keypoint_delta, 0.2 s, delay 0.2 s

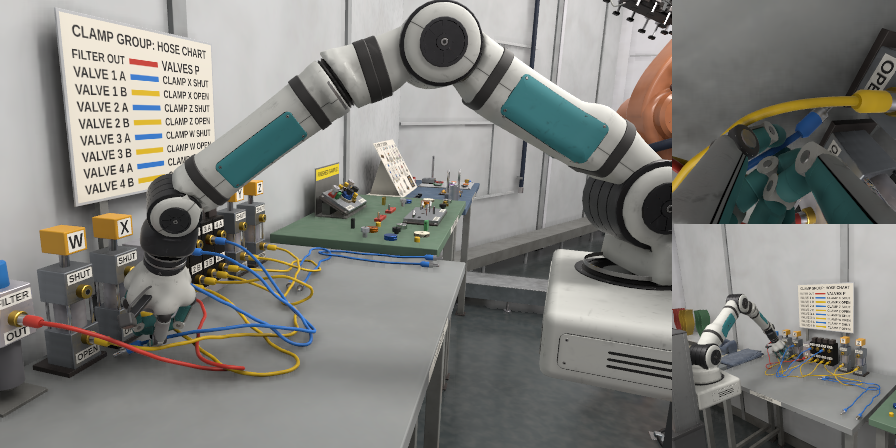R -293 356 757, -29 91 30, -42 -40 82, 15, tips 0 -11 148, -20 6 93, 16 22 147, -6 7 147, 12 4 124. Base. Camera 393, 0 22 98, 100 -1 0

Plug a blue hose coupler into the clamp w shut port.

R511491499493493512505505487t500505497i500500500m500500500r503498498l500500500
